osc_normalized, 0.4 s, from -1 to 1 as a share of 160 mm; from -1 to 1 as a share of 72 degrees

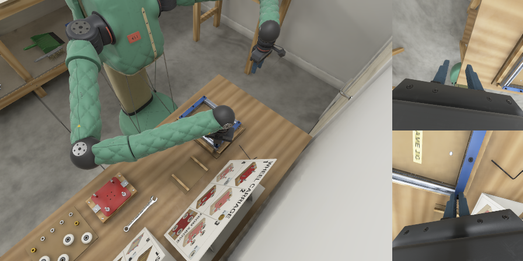R 795 -146 76, 0 0 -100, 87 49 0, 7. L 692 272 151, -1 0 -100, -1 -100 0, 40. Base. Camera 1018 -549 974, -32 37 -87, 74 67 2

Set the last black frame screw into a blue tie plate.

[0.000, 0.002, -0.031, 0.000, 0.000, 0.000, 1.00, 0.000, 0.000, 0.000, 0.000, 0.000, 0.000, 0.28, 0.000, 0.000, 0.000]
